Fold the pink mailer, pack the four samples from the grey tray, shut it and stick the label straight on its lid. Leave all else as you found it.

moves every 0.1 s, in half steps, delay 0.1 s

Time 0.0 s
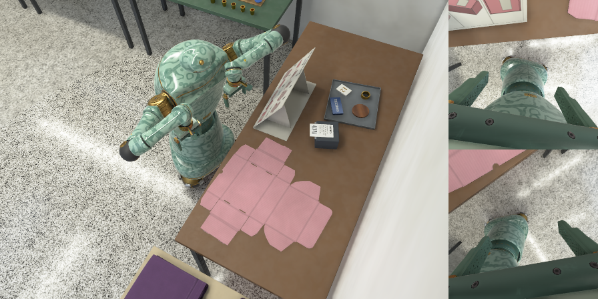C558 R433880495500600500427500432110e372854470 L488887561500600501427501432110e544825604

hold
B501497501
B502490505
R498500499 L498500499 B504480510
B506470515
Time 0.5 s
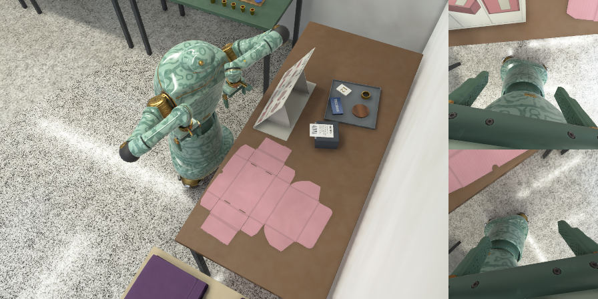C558 R433880493500600500428500431110e372854468 L487887559500600501427500431110e543825604

B508460520
B510452524
B512445527
B514439530
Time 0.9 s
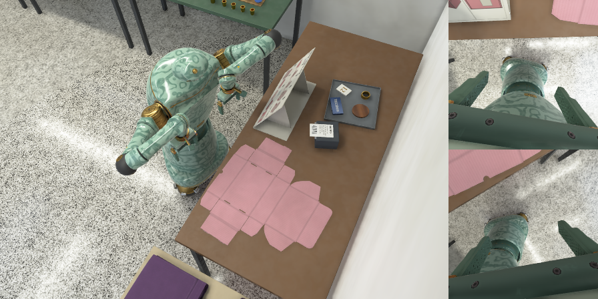C558 R429880479500600500432500427110e370854452 L480887549500600501432500427110e534825597

B515436532
B515433533
L500498500 B515432533
B515433533
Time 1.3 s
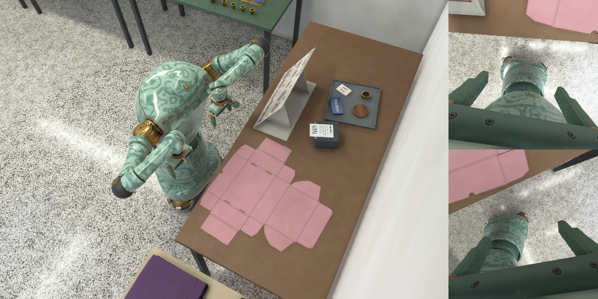C558 R426880457500600500439500421110e370854426 L470887531500600501439500421110e519825585

B514435532
B513440530
B512446527
B510452523
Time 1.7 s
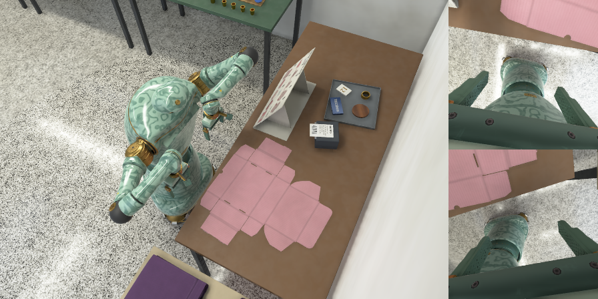C558 R424880436500600500447500415110e372854399 L461887513500600501446501416110e506825572

B508460519
B506470515
B504480510
B502491505
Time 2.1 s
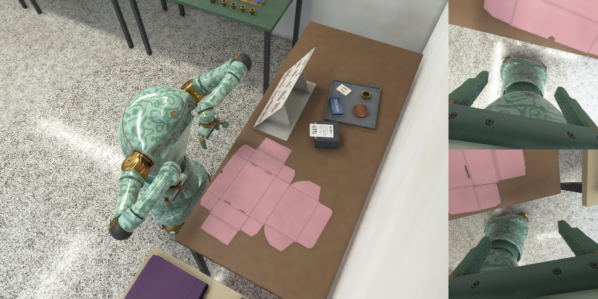C558 R425880424500600500451500413110e374854382 L457887503500600501451501413110e498825563

hold
hold
hold
hold
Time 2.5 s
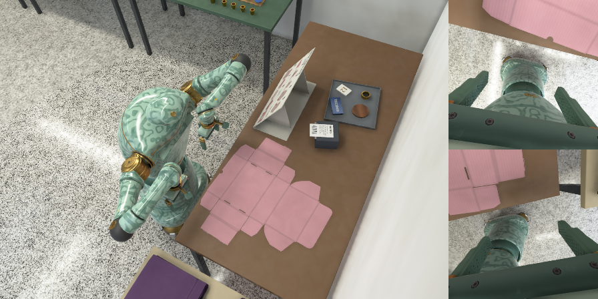C558 R425880423500600500452500412110e375854380 L457887503500600501451500413110e497825561

R499496502 L499496502
R498486503e495486504 L498486503e488478506
R496472502e488468506 L496472502498500499500e476456512
R493458502498500499500e484452511 L496458502e472442514
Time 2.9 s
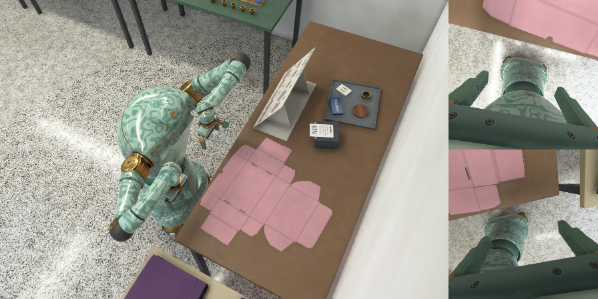C558 R425878423500600500452500412110e375853380 L457885502500600501451500413110e496824562

R496448502e483444512 L496450502e472442514
R499440502e486438515 L499440502e469438514
R499444502e488442513 L499444502e472442514
R499452502e487450510 L499452502e478450509
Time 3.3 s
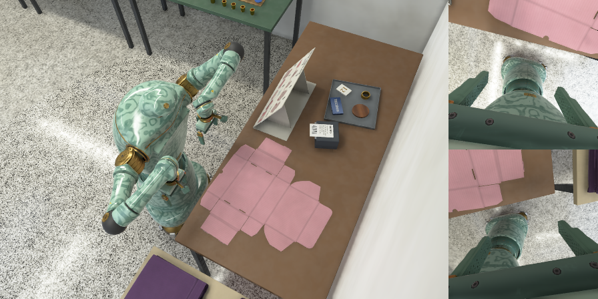C558 R424866423500600500452500412110e372841383 L457874503500600500451500413110e489811566

R500456500e487452510 L500456500e482452507
R501454498e487450510 L500454500e481452505
R500454500e487450510 L500456500e482452507
R500456500e490450510 L500458500e484454505
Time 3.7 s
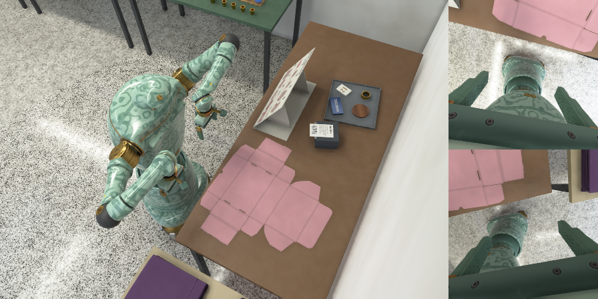C558 R424855423500600500452500412110e369827386 L457863503500600500451500413110e484798568

R502460501e490450510 L500458500e484454505
R503464500e490454510 L500462500e485456503
R501472498e490460507 L503472500e490462500
R501486498e494476505 L503486500500500500500e494476501
